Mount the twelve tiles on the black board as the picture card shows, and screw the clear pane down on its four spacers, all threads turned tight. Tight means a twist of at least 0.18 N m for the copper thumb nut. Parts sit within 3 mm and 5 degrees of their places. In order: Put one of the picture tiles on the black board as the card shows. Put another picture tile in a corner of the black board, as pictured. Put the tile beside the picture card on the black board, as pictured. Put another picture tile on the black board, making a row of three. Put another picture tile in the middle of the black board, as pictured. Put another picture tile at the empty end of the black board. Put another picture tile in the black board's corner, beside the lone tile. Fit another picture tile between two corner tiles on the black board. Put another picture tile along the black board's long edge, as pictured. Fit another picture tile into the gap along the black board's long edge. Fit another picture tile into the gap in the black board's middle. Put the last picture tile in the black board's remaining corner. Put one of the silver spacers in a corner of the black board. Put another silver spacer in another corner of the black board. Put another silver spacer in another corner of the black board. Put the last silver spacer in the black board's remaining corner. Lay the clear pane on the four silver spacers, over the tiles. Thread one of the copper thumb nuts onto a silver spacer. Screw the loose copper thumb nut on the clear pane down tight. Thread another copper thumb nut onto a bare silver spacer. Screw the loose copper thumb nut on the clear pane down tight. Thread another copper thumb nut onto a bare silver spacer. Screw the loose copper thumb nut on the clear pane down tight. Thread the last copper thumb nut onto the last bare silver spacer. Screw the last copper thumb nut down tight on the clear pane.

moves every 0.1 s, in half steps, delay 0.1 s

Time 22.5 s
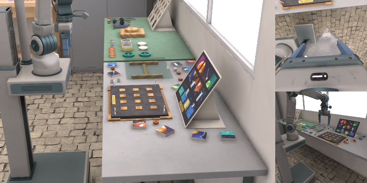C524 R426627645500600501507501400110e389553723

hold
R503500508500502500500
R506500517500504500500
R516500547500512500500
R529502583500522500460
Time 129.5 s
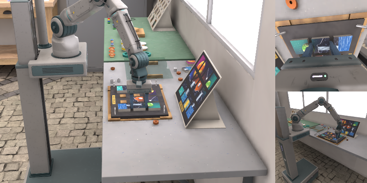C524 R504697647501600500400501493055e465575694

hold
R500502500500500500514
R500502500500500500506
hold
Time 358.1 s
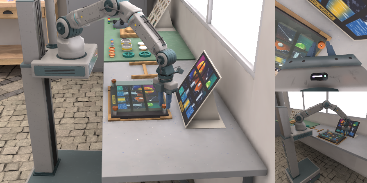C524 R533690636499600501572501430035e477584685

hold
R501500502500498500492
hold
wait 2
R498500501500530500500
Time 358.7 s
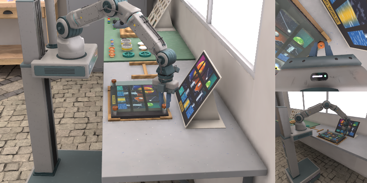C524 R533690636499600500584501446023e476584684

R498500501500560500500
R498500501500588500500
R500500500500606500500
R498500501500616500500
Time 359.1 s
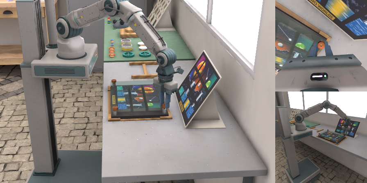C524 R533690636500600501559501419023e478584686

R498502501500618500500e526506532
R498502501500616500500
R499502503500616500500
R499502503501616502500
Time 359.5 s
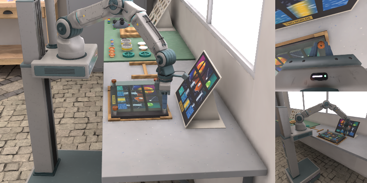C524 R533690636501600501480501402023e483585692

R499502503501616502500
R499500503500616500500
R499500503500616500500
R499500503500616500500
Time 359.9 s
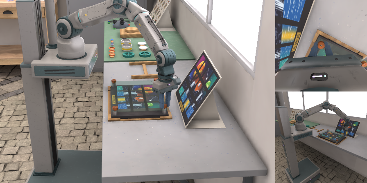C524 R533690636501600500414501449023e487587697

R499500503500616500500
R499500503500616500500
R499500503500616500500
R499500503500616500500
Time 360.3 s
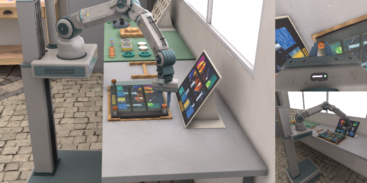C524 R533690636501600499405501530023e491590701

R501500502502616499500
R501500502502616499500e519522524
R501500502500616500500
R501500502500616500500
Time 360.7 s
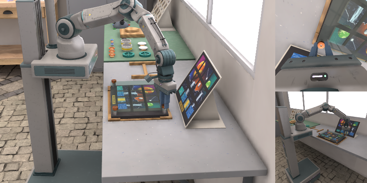C524 R533691636501600500458501591023e494593706

R501500502500616500500
R501500502500614500500
R501500502500612500500
R501500502500598500500
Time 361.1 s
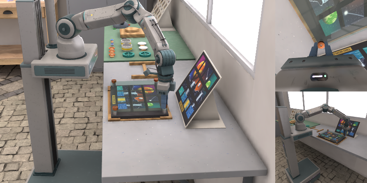C524 R533691636500600499539501592023e497597709

R501500502500578500500
R501500502500546500500
hold
hold
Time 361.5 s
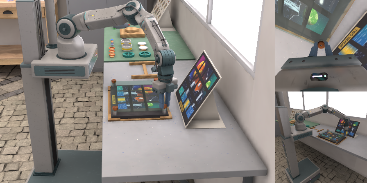C524 R533691636500600499582501558023e499600711

hold
R501500502500474500514
R501500502500446500511e498496496
R499500498500414500500
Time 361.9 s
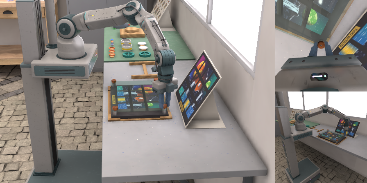C524 R533691636500600500579501561037e499599711

R499500498500394500500
R499500498500384500500
R500500500500384500500
R498500501500382500500
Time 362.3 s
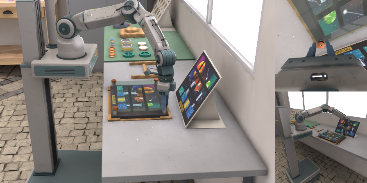C524 R533691636500600499521501598034e497596708

R498498501500382500500e489484486
R498498501500382500500
R500500500500382500500
R500498500500382500500
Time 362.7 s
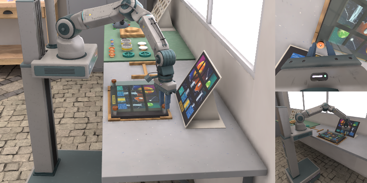C524 R533691637500600499441501580034e494593705

R500500500500382500500
R500500500500382500500
R499500498500384500500
R500498500500384500500
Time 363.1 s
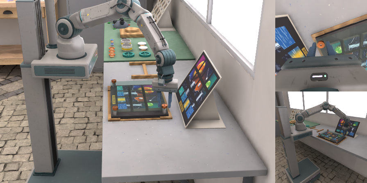C524 R533691637501600500400501508034e490589700

R500498500500382500500
R500500500500382500500e483492479
R499500498500382500500
R500498500500382500500
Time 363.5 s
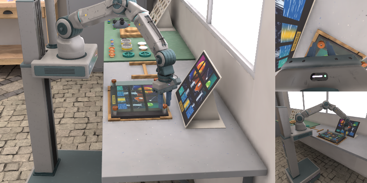C524 R533691636501600500427501431034e486586696

R500498500500384500500
R500500500500384500500
R500502500500386500500
R500500500500400500500
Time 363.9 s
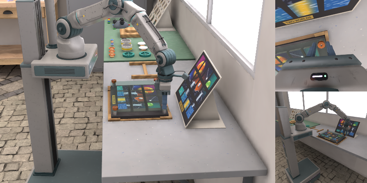C524 R533690636500600501503501400034e482585690

R500498500500422500484
R500498500500456500500
hold
hold
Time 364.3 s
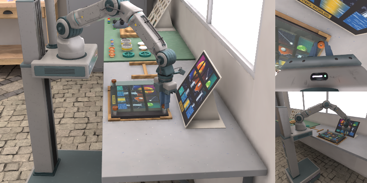C524 R533690636500600501556501417024e478584687

hold
R500500500500500500492
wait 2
R500500500500530500500
R500500500500562500500
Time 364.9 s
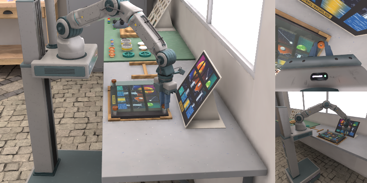C524 R533690636500600501556501417023e478584687

R500500500500590500500
R500500500500606500500
R500500500500614500500
R500500500500616500500e527510529
